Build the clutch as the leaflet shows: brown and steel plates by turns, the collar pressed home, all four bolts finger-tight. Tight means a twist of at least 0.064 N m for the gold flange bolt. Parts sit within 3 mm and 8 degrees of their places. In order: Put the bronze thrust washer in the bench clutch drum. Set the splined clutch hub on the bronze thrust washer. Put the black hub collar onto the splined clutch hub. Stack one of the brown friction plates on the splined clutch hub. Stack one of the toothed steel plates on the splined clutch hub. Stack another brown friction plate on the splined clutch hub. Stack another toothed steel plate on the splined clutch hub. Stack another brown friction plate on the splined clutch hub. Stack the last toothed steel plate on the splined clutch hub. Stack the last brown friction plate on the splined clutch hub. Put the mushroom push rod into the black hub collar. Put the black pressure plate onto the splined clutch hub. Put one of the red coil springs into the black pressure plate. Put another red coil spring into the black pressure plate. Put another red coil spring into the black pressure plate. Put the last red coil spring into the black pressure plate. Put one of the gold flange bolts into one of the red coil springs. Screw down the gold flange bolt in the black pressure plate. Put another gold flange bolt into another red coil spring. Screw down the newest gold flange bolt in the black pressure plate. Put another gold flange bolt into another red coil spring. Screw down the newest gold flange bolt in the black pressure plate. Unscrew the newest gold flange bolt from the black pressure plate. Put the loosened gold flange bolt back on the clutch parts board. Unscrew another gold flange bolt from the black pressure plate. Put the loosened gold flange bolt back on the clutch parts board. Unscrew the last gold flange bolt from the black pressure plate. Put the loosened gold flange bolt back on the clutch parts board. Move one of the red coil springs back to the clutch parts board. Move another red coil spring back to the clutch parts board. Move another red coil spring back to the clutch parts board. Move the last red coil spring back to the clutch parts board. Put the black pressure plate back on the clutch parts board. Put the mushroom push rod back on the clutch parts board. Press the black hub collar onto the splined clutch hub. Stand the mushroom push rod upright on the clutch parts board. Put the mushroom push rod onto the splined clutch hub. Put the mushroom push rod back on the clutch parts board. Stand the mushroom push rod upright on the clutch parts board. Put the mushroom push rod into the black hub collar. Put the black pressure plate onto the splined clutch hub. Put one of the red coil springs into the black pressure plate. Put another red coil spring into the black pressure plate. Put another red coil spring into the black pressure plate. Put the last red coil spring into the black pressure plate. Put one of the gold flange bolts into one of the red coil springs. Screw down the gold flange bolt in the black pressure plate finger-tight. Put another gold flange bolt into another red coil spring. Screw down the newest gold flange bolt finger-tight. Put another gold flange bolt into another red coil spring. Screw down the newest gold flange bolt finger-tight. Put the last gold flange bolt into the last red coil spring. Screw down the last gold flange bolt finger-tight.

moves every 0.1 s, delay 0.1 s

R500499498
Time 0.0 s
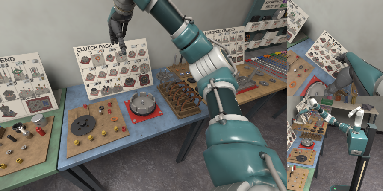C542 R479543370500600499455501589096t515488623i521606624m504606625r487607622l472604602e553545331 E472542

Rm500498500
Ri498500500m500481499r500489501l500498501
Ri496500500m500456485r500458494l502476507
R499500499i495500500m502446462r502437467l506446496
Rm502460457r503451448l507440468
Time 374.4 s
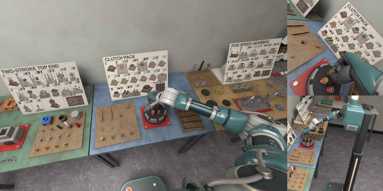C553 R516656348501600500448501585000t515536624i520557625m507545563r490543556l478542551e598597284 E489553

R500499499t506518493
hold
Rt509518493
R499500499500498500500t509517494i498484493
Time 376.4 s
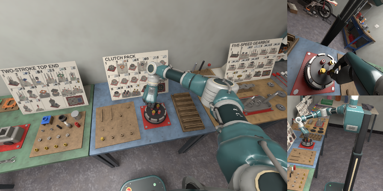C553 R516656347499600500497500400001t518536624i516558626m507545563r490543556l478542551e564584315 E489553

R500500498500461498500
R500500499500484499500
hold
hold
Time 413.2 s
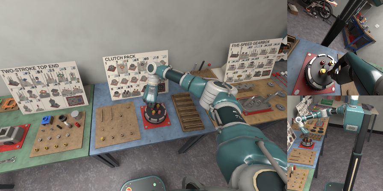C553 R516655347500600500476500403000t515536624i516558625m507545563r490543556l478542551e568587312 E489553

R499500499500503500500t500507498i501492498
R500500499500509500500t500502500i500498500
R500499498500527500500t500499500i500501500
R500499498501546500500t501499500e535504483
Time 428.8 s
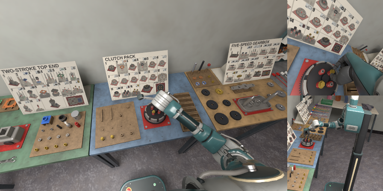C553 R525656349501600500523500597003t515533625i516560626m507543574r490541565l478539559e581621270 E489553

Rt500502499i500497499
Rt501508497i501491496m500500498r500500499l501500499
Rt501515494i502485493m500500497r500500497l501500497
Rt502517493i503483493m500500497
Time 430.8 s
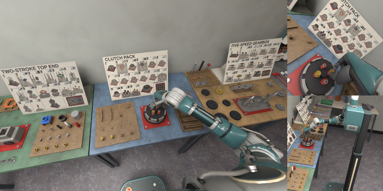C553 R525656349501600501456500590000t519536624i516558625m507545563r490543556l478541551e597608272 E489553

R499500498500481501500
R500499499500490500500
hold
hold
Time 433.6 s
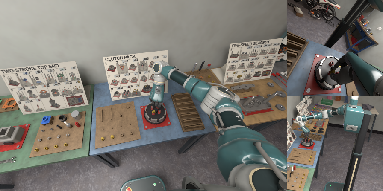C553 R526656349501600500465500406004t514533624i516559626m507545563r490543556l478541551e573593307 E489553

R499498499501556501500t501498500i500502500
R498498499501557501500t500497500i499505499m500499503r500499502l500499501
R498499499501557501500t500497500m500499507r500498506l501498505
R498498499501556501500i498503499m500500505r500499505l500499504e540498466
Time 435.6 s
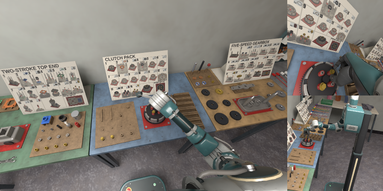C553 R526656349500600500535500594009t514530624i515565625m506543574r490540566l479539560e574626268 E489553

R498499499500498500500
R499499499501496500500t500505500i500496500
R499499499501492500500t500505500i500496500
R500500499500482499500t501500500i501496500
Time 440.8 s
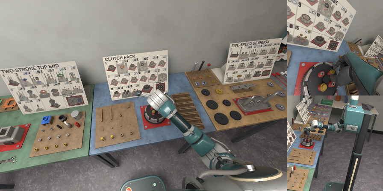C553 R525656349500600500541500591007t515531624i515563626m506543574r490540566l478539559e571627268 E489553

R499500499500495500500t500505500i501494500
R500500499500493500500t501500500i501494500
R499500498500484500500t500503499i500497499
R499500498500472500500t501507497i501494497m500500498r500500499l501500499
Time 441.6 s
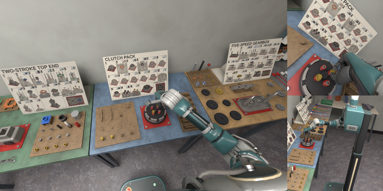C553 R525656349501600500463501593000t516536624i516558625m507544571r490540563l479539556e593614269 E489553

R499500498499449500500t499510497m500500497e528458523
R499500498500451501500m500500497r500500497l500500498e521455530
R499500498499453501500m500500497l500500498e511459533
R501500499499455501500t501510497m500500497r500501497l500500498
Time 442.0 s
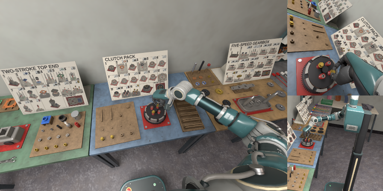C553 R525656349501600500410501545000t514535624i516557626m507544567r490540559l479540553e601596281 E489553

R500500499499454500500
R500500498499451500500m500500497l500501499
R500500498499448500500
R499500499499448500500m500501498r499501499l500501499
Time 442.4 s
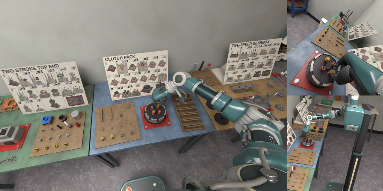C553 R525656349500600500403501475000t515536624i516558626m507544564r490541557l479540552e592596292 E489553

R499500499499448499500
R500500499500448499500e462492532
R500499499500448499500r500502499l500501499
R500499499500448499500
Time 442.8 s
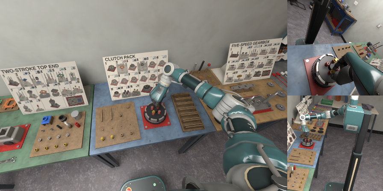C553 R525656349500600500448500414001t515536624i516558626m507545563r490542556l478541551e577593305 E489553

R499499499499458499500
R499499499500478499500
R500499499500494499500
hold
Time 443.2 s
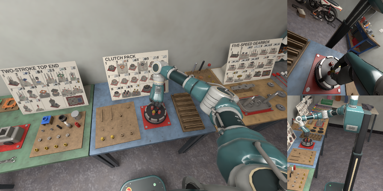C553 R526656349500600500485500401001t515535624i516558626m507545563r490543556l478542550e570592309 E489553

hold
R499500499501503500500t500505499i501494498
R500500499501509500500t500501500i500499500
R500499499501527500500t500499500i500501500
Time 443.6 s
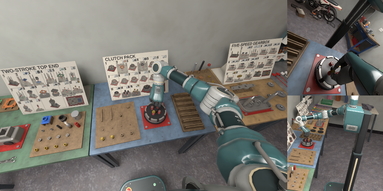C553 R526656349500600500479500402002t514535624i516558626m507545563r490543556l478542550e571592309 E489553

R499499498500546500500t501499500i500501500e529506483
R500499498500555501500t501498500i500502500
R499499499501556501500t501498500i500502500
R498499499501557501500t500497499i499504499
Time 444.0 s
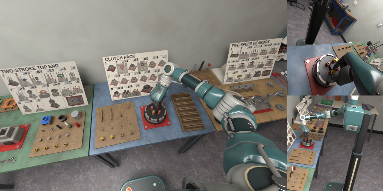C553 R526656349501600500419501442006t515533624i516562626m507545563r490543556l478542550e585595299 E489553

R498499499501557501500t500498500e540499466
R499499498501553501500m500500502r500499501l500499501
R499498498501549501500r500500503l501497503
R498499499501547501500t500499500m500499507r500499505l500499504
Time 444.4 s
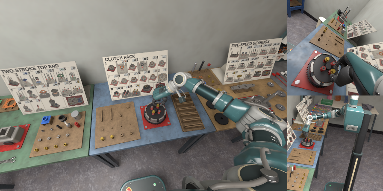C553 R526656349502600499401502517009t515531624i515564625m507545564r490543557l478540552e599594286 E489553

R497499499501546501500m500499504r500497505l500499503e511512473
R496499498502545501500m499499507r500498505l501499505e498532467
R497499498502547500500m499500505r500499505l501499504e484547464
R499499499501551500500m500500505l501500504e474548469
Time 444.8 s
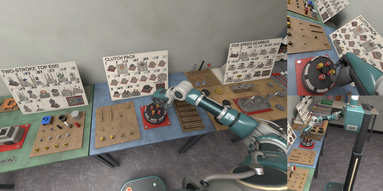C553 R525655349501600500434501575009t515530624i515565625m506543572r490540564l479539557e599605273 E489553

R500500500501554500500l500500502
R500500500501556500500r500500501
R499500499501557500500
R499500499501555499500
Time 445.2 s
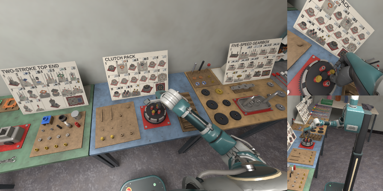C553 R525656349499600500509500600009t515530624i515565625m507543574r490540566l479539559e581623267 E489553

R499500499500536498500
R498500498500514499500
R500500498
hold
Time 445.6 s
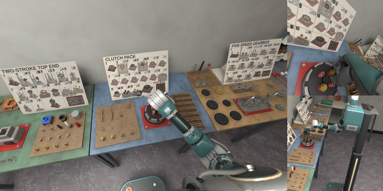C553 R526656349500600500541500591009t515530624i515565625m507543574r490540566l479539559e571628267 E489553

Rt500501500i500499500
R498500499500499499500t500504500i500496500
R498500499500498499500
R499499499500496500500t500504500i500496500
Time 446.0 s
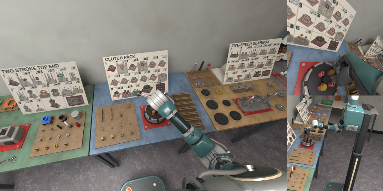C553 R525656349501600500539500592005t515533624i515562625m507543574r490540566l479539559e571628267 E489553

R499499499500493500500t500503500i500496500
R500500499500483500500t500503500i500496500
R500500499500472500500t500499500i500495500
R500500499500458500500t501503499i501497499e545474502
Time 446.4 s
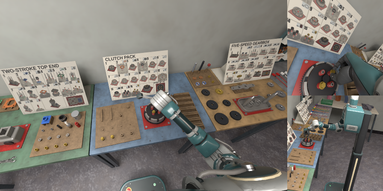C553 R525656349501600500516500599002t515534624i516559626m507543574r490540566l479539559e579624266 E489553

R499500499499448499500t501508497i501493497m500500498r500500498l500501498
R499499498499446500500t501512497i502490496m500500497r500500497l501500497
R499499498499447501500t500510497m500500497r500500497l501501497
R499499498500450501500m500500497r500500497l501501498
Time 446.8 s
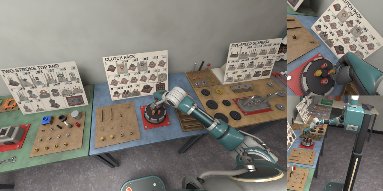C553 R525656349502600499442502582000t515536624i516558625m507544571r490540563l479539557e596609272 E489553

R499499498500452501500m500500497r500500497l501501498e517463527
R500499498499453501500i501489496m500500497r500500497l500500498e507467531
R501500499499453500500
R500499499500452500500m500500497r500501497l500500498
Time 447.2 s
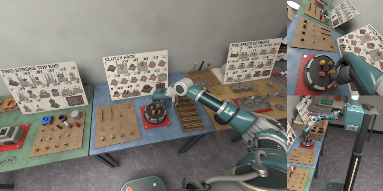C553 R525656349501600500403501525000t515536624i516558625m507544568r490540560l479540554e599597283 E489553

R499499498499448500500
R499500499499444500500
R499499499499442500500m500500497r500501498l500501498
R500499499499442499500
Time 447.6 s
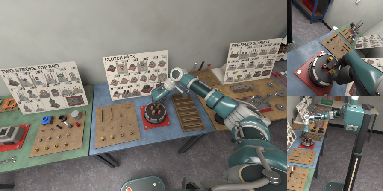C553 R525656349500600500415500448000t515536624i516558625m507544565r490541558l479540552e585597297 E489553

R500499499499442499500
R500499499499442499500t501510497m500501499r499501499l500501499
R500499499500459499500
R500499499500482499500
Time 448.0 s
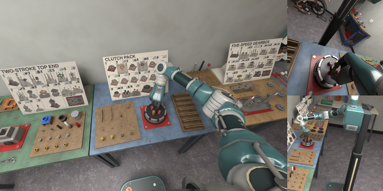C553 R525656349499600500471499404001t515536624i516558625m507545563r490542556l478542551e573595306 E489553

R500499498
hold
hold
R499499499501503499500t501509497i502491497
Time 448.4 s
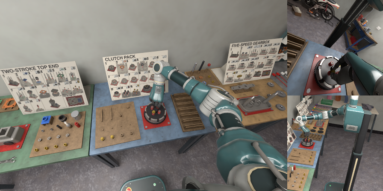C553 R525656349500600500479500402001t515536624i516558625m507545563r490543556l478542550e570594308 E489553

R500499499501509499500t501504499i501496499
R500499498501527500500t500499500i500501500e517502492
R500499498501545500500
R500498498501555501500t500498500i499502500
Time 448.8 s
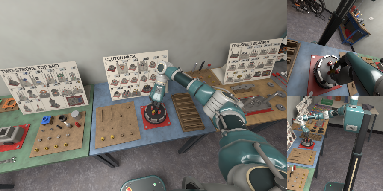C553 R526656349501600500444501417003t514534624i516559625m507545563r490543556l478542550e577595303 E489553

R499498498501557501500i499502500
R499499499501557501500t501497500i500503500e540504466
R498499500501557501500
R498499499501555501500
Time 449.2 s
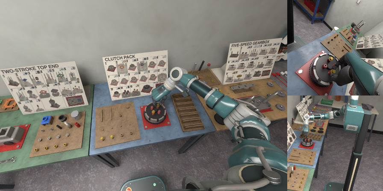C553 R526655349502600500401502486008t515531624i516563625m507545563r490543556l478542550e593597290 E489553

R498499498501553502500t500499500m500499503r500499502l500499502
R498499498502551502500m500498504r500499504l500499503e515513467
R497498499502549501500t500499500m499499507r501497505l501498506e498533463
R497499499501550501500i499501500m499500505r500499506l501499504e482547461
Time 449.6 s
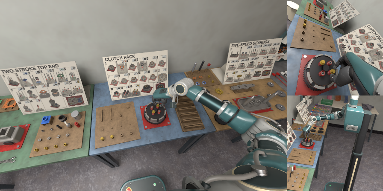C553 R525655349501600500413501550008t515530624i516563625m507543566r490541559l478541553e600599280 E489553

R499499500501553500500m500500503l500500502e472546467
R500500500501555500500m500500502r500501503l500500502
R499499500502556500500m500500502r500500502
R499500500502557499500m500500502r500500502
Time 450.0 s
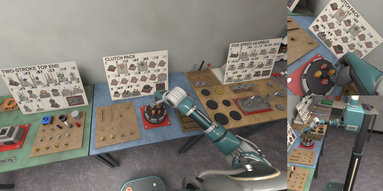C553 R525656349500600499483501599009t515530624i515564625m506543571r490541564l478540557e584621265 E489553

R499500500501558499500m500500502l500500501
R499500499501547499500m500500502
R498499498501525499500l501500501
Rm500501501
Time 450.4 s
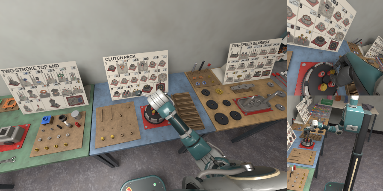C553 R526656349500600500544500590009t515530624i515564625m506543573r490540566l478540558e567630264 E489553

hold
Rl500499501
Rt500504500i501495500
R498500500500498500500
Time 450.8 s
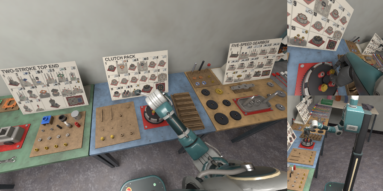C553 R525656349501600500546499589008t515531624i515563626m507544574r490540566l479539560e564631264 E489553

R499500500500497500500i501495500
R500499499500495500500t500503500i501495500
R500499499500489500500t500503500i500495500
R500500499500478500500t500499500i500499499
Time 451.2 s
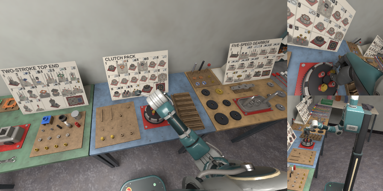C553 R525656349500600500537500593002t515534624i516558626m507544574r490540566l479539560e567630264 E489553

R500500498499465499500t500503499i500495498l500500499e541483500
R499500498499452499500t500508497i501491496m500500497r500500497l501500498
R499500498499445500500t500511496i502488496l501500497
R499499498499444501500t500510497m500500497r500500497
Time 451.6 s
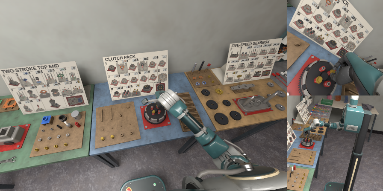C553 R525656349502600499473501596001t515535624i516558625m507544572r490540564l479539558e586620266 E489553

R499499498500445501500m500500497r500500497l501501497
R499499498500448501500m500500497r500500497
R499499498499450501500m500500497r500500497l500500498e517463531
R500500499499451501500m500500497r500500497l500500498e505469535
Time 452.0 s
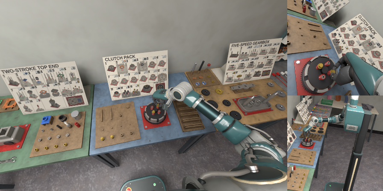C553 R525656349502600500418501557001t514535624i516557625m507544569r490540561l479540555e596608273 E489553

R501500499499450500500
R500500498499447500500t502510497m500500497r500501497l500501498
R500500499499444500500
R500499499499442500500m500500497
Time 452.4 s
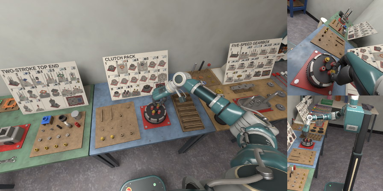C553 R525656349501600501403501475001t515535624i516557625m507544565r490541557l479540552e590600291 E489553

R500499499499442499500m500501498r500501499l500501499
R500499499499442499500
R500499499499442499500
R500499500499457499500r499502499
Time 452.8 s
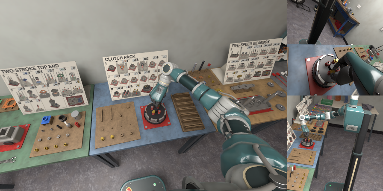C553 R525656349500600500447500415001t515535624i516557625m507545563r490542556l478541551e578598302 E489553

R500499500500480498500
R500499499
hold
R500499499500500500500t501509497i502490496
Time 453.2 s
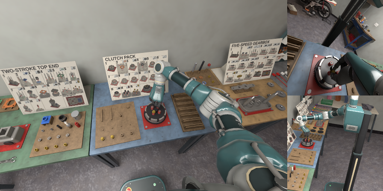C553 R526656349501600500473500404001t515535624i516557625m507545563r490543556l478541551e570595307 E489553

R500499499500502500500t501504499i501495499
R500499499500505500500t501500500i499500500
R500499499500519500500t500499500i499501500
R500499499501539500500t500498500i500501500e526505484
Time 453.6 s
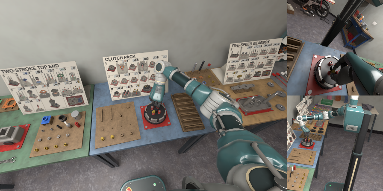C553 R526655349501600500461500408003t515534624i516559626m507545563r490543556l478541551e573596305 E489553

R499499498501552500500t500497500i500501499
R499499498501556501500t500497500i500502499
R498499499501557501500i500502499
R498498499501557501500
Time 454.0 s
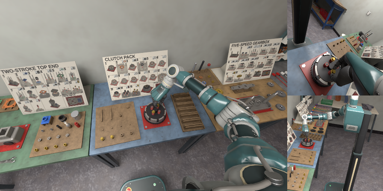C553 R525655349501600500407501464008t515531624i516562625m507545563r490543556l478541551e588600293 E489553

R498499499501556501500
R498499498501554501500i499501500m500498503r500498504l500500502
R497499498501553501500t500499500m500499503r500499503l500499503e513516464
R497499499502552501500i500501501m500497505e495535460
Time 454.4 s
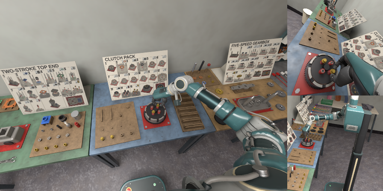C553 R525655349501600499406502534008t515531624i515563625m507544565r490542558l478541552e597600282 E489553

R498500499502552501500m499500507r501497504l501497503e484539464
R499499499501553500500l501498503
R499499499501554500500r500498504l501499503
R499499500501556499500t500499501m500500502
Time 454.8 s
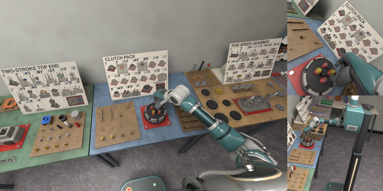C553 R525655349500600499466501594009t515530624i516564626m506543572r491539563l479538557e588618266 E489553

R499500500501557499500m500500502r500500502l500500502
R498500499501557499500m500500502
R498501498501550499500r500501501l500500502
R498500499500529499500r500501501
